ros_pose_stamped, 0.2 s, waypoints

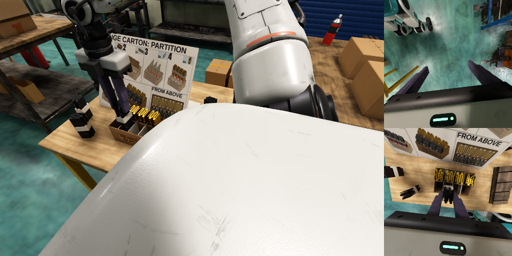R 453 -401 159, 0 0 -100, -100 3 0, 32. L 376 462 346, 0 0 -100, 0 100 0, 128. Base. Head -70 46. Camera 98 -76 503, 24 -65 -72, -94 -34 0
right_pose: {position: {x: 0.4527, y: -0.4007, z: 0.1587}, orientation: {x: 0.697, y: -0.717, z: 0.000, w: 0.001}}
right_gripper: {position: 0.0318}
left_pose: {position: {x: 0.3761, y: 0.4619, z: 0.3457}, orientation: {x: 0.000, y: 1.000, z: -0.001, w: 0.001}}
left_gripper: {position: 0.1280}
base: {forward: 0.0000, left: 0.0000, turn_left: 0.000}
head: {pan: -1.219, tilt: 0.802}

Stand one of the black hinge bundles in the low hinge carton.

right_pose: {position: {x: 0.4539, y: -0.4006, z: 0.1576}, orientation: {x: 0.693, y: -0.721, z: 0.000, w: 0.001}}
right_gripper: {position: 0.0215}
left_pose: {position: {x: 0.3749, y: 0.4629, z: 0.3463}, orientation: {x: 0.000, y: 1.000, z: -0.001, w: 0.001}}
base: {forward: 0.0006, left: 0.0000, turn_left: 0.000}
head: {pan: -1.206, tilt: 0.802}
